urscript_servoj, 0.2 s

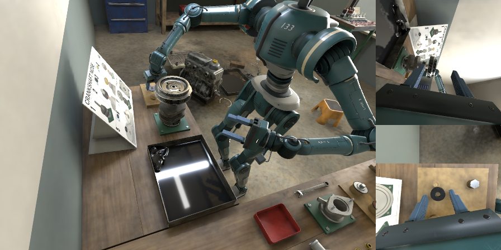R joints 84 27 -116 66 79 -71 -57, 565 -266 48, 8 -31 -95, -97 -24 0, 52. L joints -30 50 12 119 -36 28 -8, 415 266 222, 73 -68 0, -3 -2 100, 66. Torso joints 453. Base. Camera 766 667 699, -31 -64 -70, -93 34 11
servoj([1.4604, 0.4660, -2.0264, 1.1591, 1.3742, -1.2327, -0.9980]) # right
rq_move(135) # right
servoj([-0.5212, 0.8750, 0.2036, 2.0694, -0.6309, 0.4974, -0.1330]) # left
rq_move(102) # left
set_torso([0.453])
set_base([0.000, 0.000, 0.0000])

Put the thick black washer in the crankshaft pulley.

servoj([1.4389, 0.4611, -2.0273, 1.1356, 1.3656, -1.2129, -1.0136]) # right
rq_move(227) # right
